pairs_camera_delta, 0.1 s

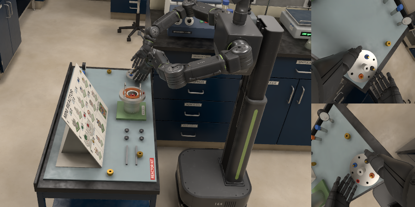R -92 -239 2154, -9 81 -58, -47 48 74, 26, tips 46 87 62, 23 120 82, 5 131 83, -15 123 80, -33 103 72. L -87 -215 2122, -22 -26 94, 42 -89 -15, 25, tips 46 -87 62, 23 -120 81, 4 -130 84, -16 -121 82, -33 -104 71. Base. Camera 1146, 8 -82 -57

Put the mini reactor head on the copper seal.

R: position x=+2 y=+2 z=-13 rotation rx=-2.5 ry=-7.9 rz=-4.8 grip=-15 thumb thumb_x=+0 thumb_y=+0 thumb_z=+0 index index_x=+0 index_y=+0 index_z=+0 middle middle_x=+1 middle_y=-23 middle_z=+20 ring ring_x=+6 ring_y=-27 ring_z=+20 little little_x=+0 little_y=-1 little_z=+0 | L: position x=+0 y=-11 z=+6 rotation rx=+4.2 ry=-6.2 rz=-3.7 grip=-15 thumb thumb_x=+0 thumb_y=+0 thumb_z=+0 index index_x=+0 index_y=+0 index_z=+0 middle middle_x=+0 middle_y=+26 middle_z=+20 ring ring_x=+6 ring_y=+22 ring_z=+16 little little_x=+0 little_y=+0 little_z=+0 | base forward=+0 left=+0 turn_left=+0.0
